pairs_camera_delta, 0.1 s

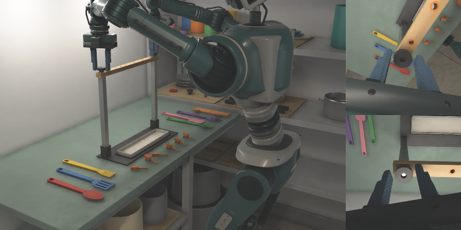R -82 -272 1756, 1 94 34, -29 32 -90, 39. L -258 -174 1479, -1 94 34, 97 9 -23, 39. Base. Camera 694, 0 -94 -33

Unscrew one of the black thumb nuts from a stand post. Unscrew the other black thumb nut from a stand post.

R: rotation rx=+0.4 ry=+25.0 rz=+8.9 grip=+4 | L: position x=-1 y=+0 z=+0 rotation rx=-0.1 ry=+24.3 rz=+9.2 grip=+4 | base forward=+0 left=+0 turn_left=+0.0
